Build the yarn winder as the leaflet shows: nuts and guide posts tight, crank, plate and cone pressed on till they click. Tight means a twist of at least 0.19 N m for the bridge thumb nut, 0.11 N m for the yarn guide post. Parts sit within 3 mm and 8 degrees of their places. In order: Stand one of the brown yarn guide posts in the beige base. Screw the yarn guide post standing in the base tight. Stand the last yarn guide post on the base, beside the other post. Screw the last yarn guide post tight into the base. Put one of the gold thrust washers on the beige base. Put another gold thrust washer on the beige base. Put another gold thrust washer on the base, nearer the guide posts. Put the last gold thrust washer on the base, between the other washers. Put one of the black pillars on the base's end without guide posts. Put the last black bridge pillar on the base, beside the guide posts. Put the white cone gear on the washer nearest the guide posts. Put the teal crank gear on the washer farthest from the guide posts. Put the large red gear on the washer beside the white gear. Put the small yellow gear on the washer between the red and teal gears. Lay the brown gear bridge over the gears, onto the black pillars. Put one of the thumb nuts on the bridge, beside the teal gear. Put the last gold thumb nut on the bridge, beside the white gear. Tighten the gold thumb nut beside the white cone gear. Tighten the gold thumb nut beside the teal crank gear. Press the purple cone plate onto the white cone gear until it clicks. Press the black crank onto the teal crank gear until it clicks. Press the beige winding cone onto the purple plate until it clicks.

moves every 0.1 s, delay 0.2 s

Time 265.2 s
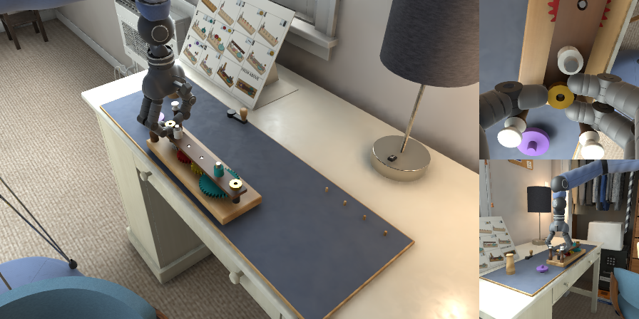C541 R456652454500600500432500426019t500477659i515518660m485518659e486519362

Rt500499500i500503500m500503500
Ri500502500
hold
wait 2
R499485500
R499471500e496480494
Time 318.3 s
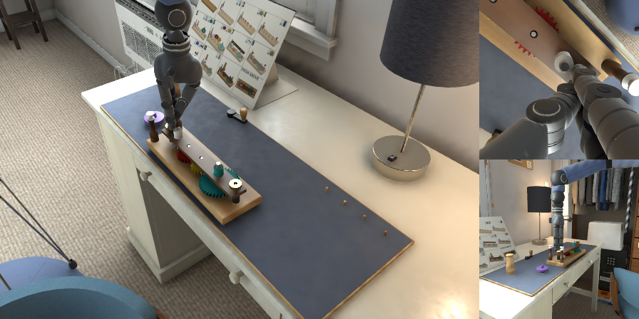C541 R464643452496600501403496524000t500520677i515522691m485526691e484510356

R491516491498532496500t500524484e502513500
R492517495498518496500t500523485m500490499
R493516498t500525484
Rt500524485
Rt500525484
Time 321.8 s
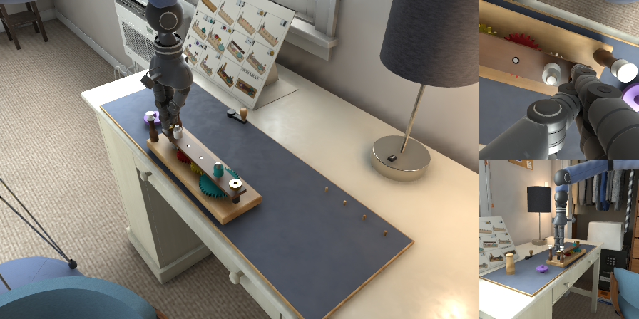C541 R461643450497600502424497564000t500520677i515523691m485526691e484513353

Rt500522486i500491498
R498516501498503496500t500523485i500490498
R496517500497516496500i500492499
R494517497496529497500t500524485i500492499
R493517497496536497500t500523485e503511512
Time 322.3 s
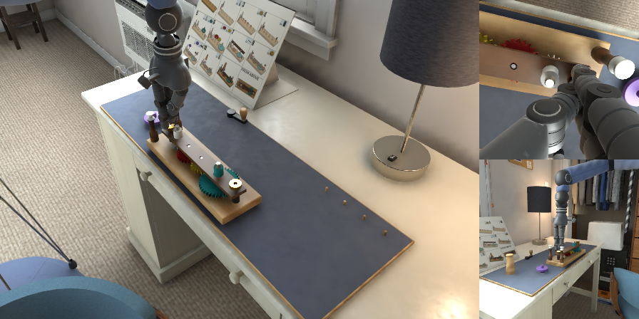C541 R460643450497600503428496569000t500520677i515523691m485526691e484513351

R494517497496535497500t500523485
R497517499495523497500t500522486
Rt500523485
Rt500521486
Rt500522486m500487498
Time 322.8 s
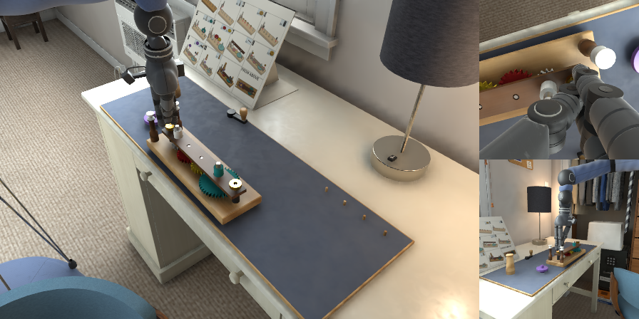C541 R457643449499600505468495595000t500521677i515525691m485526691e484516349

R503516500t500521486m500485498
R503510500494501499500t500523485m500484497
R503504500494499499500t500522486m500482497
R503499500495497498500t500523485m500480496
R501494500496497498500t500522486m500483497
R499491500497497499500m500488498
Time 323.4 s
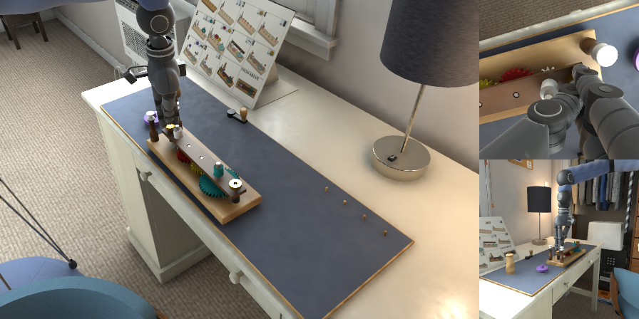C541 R458643449499600502465497594000t500521677i515525691m485526691e484515351

R499487501498496499500m500489499
R498484503499493499500e498488504
R498483505499492499500m500490499e498486504
R498488504500495500500
hold
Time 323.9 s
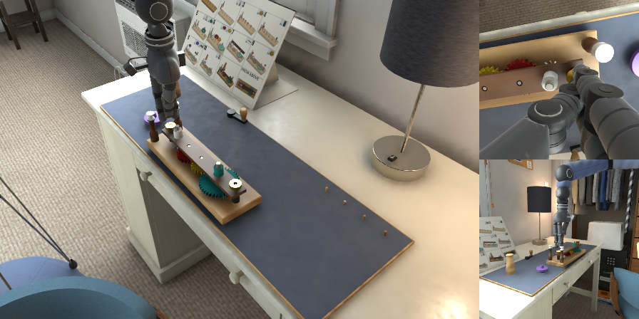C541 R458637449500600500457500590000t500521676i515525691m485526691e483511353

Rt500522486
Rt500521486
R499499500499499500500t500522486
R502494496499492500500t500521487
R506489491500484500500t500522486
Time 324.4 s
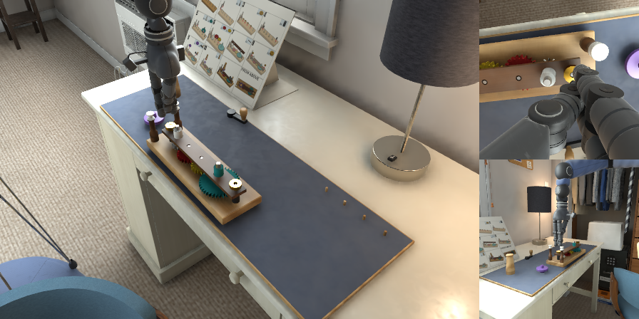C541 R458635450500600500454500589000t500522676i515525691m485526692e483509353

R509490484501473500500t500520487
R511495481500465499500t500521486e496496476
R512498481500461499500t500520487e495494479
R512498483500460500500t500522486e495496479
R511498484499460500500t500521486e496498481
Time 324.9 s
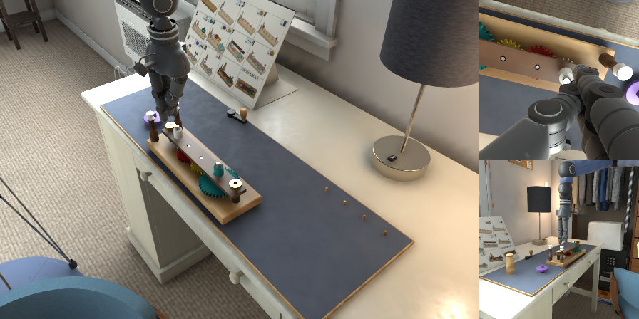C541 R463632442500600501420500560000t500522676i515525691m485526692e481506345

R510498484500461499500t500522486e495498481
R510498485500461499500t500521486e495498482
R509498485500460500500t500522486e495499484
R509498486499460500500t500520487e496499485
R509499486500461500500t500521486e495498486
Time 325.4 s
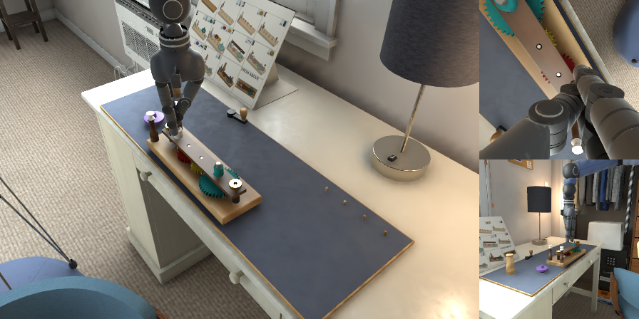C541 R470632433500600501402500483000t500522676i515526691m485526692e478503334

R509499486500461500500t500520487e495498485
R509498486500460499500t500521486e495499485
R508498486500460499500e494497486
R508498487500460500500t500522486
R509498486500461500500t500521486
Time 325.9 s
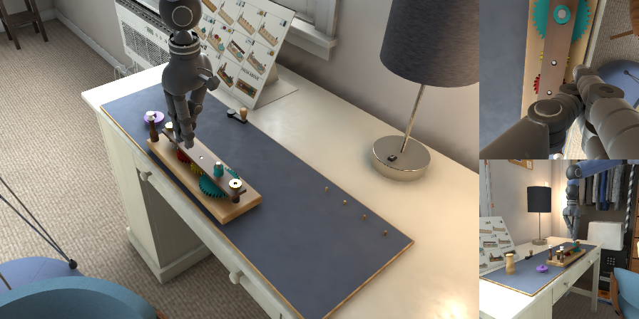C541 R475632425500600501439500421000t500522676i515525691m485526692e475501326

R509498486500461499500t500522486e495500486
R509498486500460499500t500520487e494497487
R509497485500460500500t500521486e494498487
R509498485500461500500t500520487e496513481
R510498484500461500500t500521486e496516479
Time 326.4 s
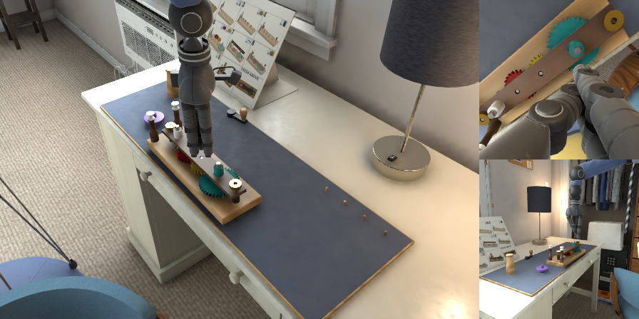C541 R481631417499600500509500400000t500522676i515525691m485526692e472499319

R511500482500461500500
R511498483500460499500t500522486
R511499481500460499500t500521486
R512501481499462500500t500522486e494501486
R510506485499473500500t500521486e496501490
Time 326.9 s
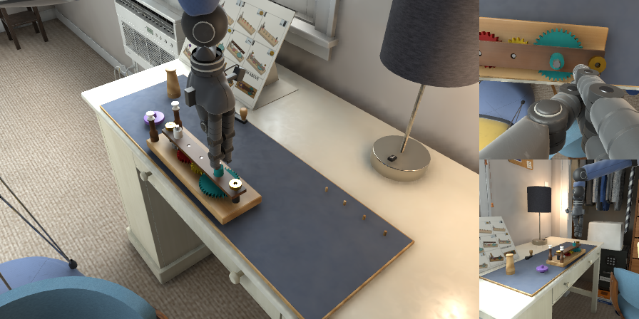C541 R487631408499600500568501427000t500522676i515525691m485526692e469503311

R506510492500486499500t500522486
R501507497500494499500t500521486
Rt500522486
R499498501t500521486
Rt500522486
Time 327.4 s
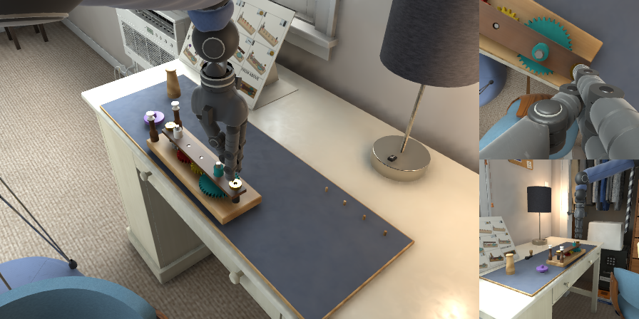C541 R491635403500600500589500455000t500522676i515525691m485526692e468504306

R499500500t500521486
R501505501t500522486
R502511502t500521486
R502512502t500522486
R500510501t500521486e503514499
R498508501500500500500t500522486e503517497
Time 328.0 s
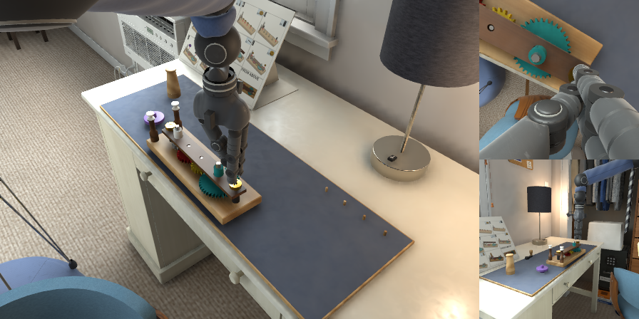C541 R492638403500600500589500455000t500522676i515525691m485526692e468506307

R497507502500503500500t500521486e503517498
R500505505500519500500t500522486e504514502
R502506508500535500500t500521486e505512504
R505506508501543500500t500522486e504511504
R507506507501545501500t500521486e503510501
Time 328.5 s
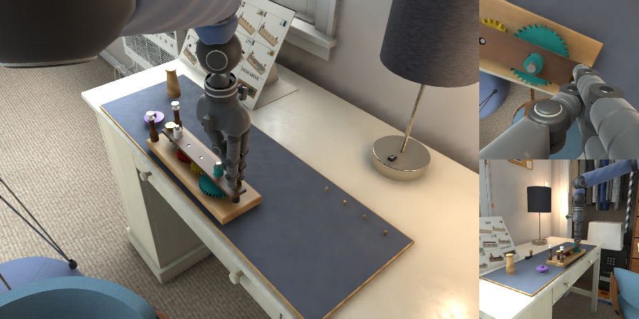C541 R493641405500600499574499433000t500522676i515526691m485528692e471512309

R508506506502545501500e502512499
R509506504502545501500e502514499
R509506502502545500500t500521486e501514497
R509506501502545500500e500513494
R509506499503545499500e498513491
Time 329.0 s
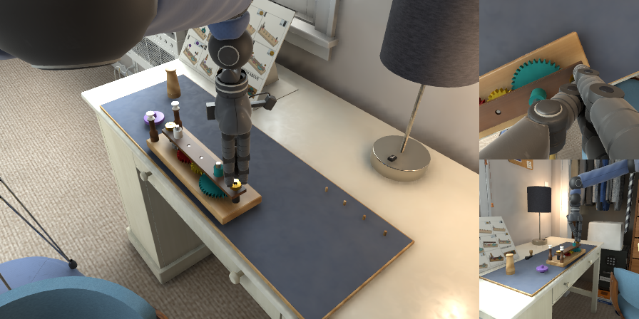C541 R498641407499600498508498400000t500523676i515526691m485528692e473514312

R508506497503545499500e497508491
R507506495503545499500t500521486e496506490
R507506494502545498500t500520487e496508488
R505506493502545498500t500521486e495513484
R504506492502545498500t500520487e495515484
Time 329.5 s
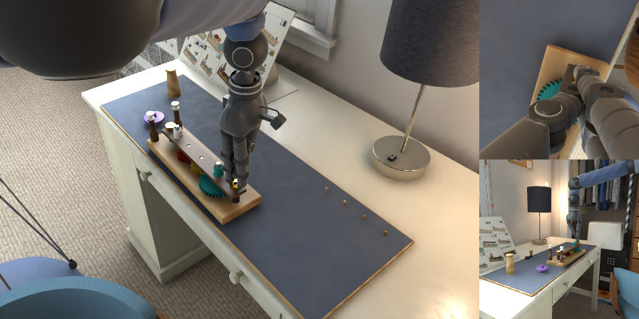C541 R503641405498600498432498426000t500523676i515526692m485528692e473516312

R503506491501545498500t500521486e495513485
R501506490501546497500t500520487e494511485
R499506490501546497500t500521486
R497506489500546497500t500520487
R496506489500545498500t500521486
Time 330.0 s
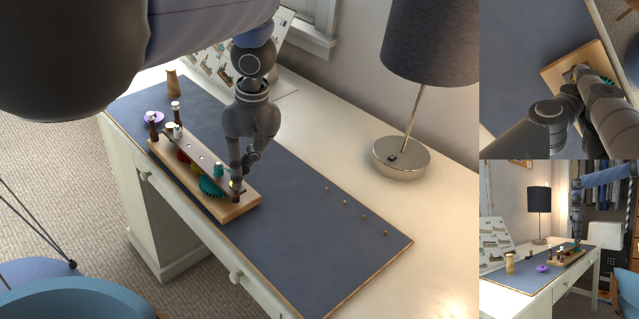C541 R505641399498600500400498508000t500523676i515526691m485527692e470520304

R495506491499545498500t500520487e495510488
R493506491499546498500t500521486e495506490
R491506493498546498500t500520487e496507491
R490506494498546498500t500521486e497507494
R489506495498546499500t500520487
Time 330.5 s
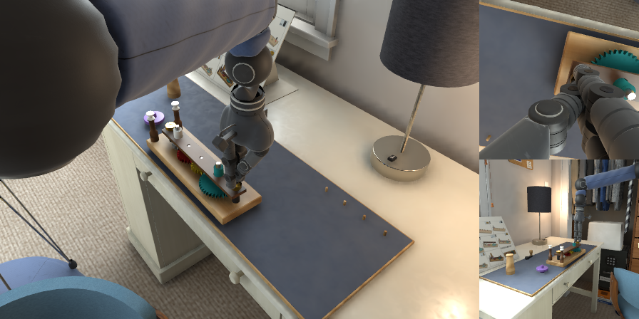C541 R502641395499600502433498574000t500523676i515526691m485527692e467523299

R488506497498546499500t500521486
R488506499498546499500t500520487
R488506501498545500500t500521486e501505501
R489506502498545501500t500520487e503503505
R489506505497546501500t500521486e505503506
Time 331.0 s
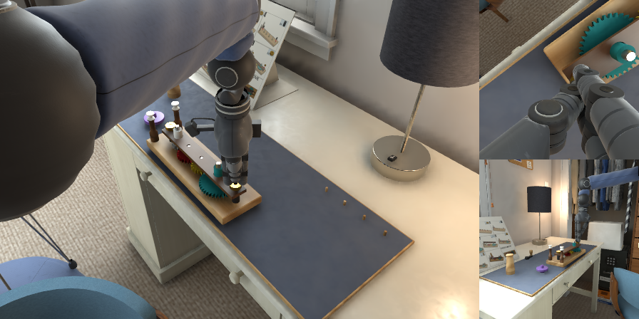C541 R497641393501600502509498600000t500522676i515525691m485527692e465527293

R490506506498546501500t500520487e505504508
R491506507498546501500t500521486
R492506507498545502500
R493506509499545502500
R494506509499543502500e506504508
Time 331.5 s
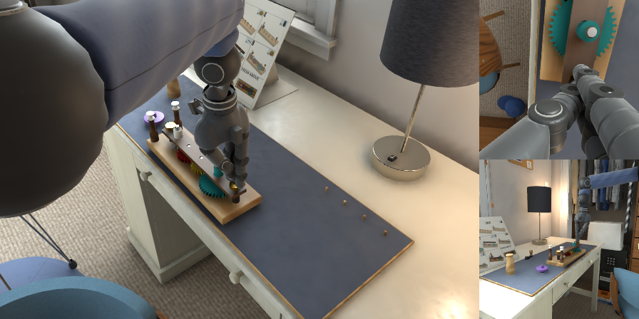C541 R492641397502600501585498553000t500522676i515526691m485526692e466528295

R496506505499527502500
R497506502499510502500
hold
hold
R499502499e500499500
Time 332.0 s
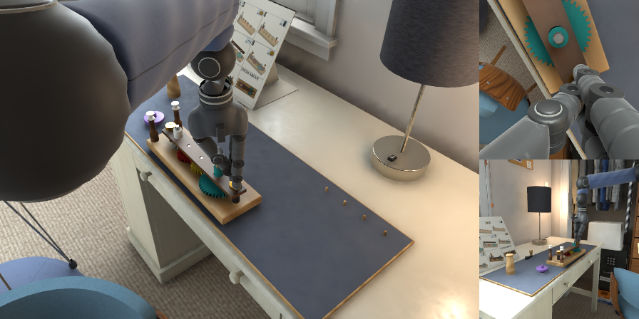C541 R491642400502600500599498516000t500522676i515526691m485527692e468528298

R500498499500499503500e499491499
R501495497500491502500e498487499
R501494495500481501500e497483499
R501494494500472501500e497482500
R502497494500465501500e497489498
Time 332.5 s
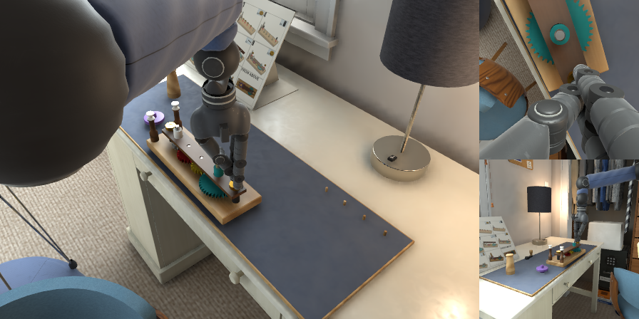C541 R492641399501600500597499525000t500522676i515526691m485526692e468525298

R503498494500461500500e497495497
R505499493500459500500e497498496
R507498494500457500500e498498497
R507499496500456500500e499499498
R507499497500456499500e500498502
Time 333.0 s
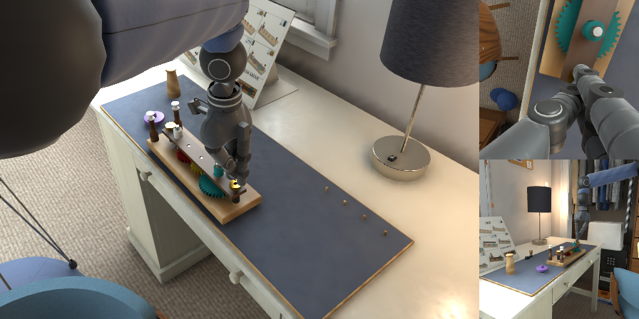C541 R495640395500600500552500586000t500522676i515526691m485526692e466518297

R507499498500457499500e500498501
R508498500500457500500e502497505
R508498502500457500500
R508498504500456499500
R507499505500456499500
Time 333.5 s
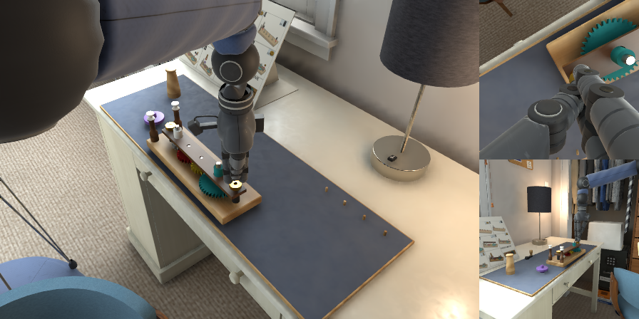C541 R499640394500600500481500598000t500522676i515526691m485526692e466516298

R506499506500457499500
R505498507500457499500
R504498508500457500500
R503498509500456500500e505495512
R502499510500456499500e505493513
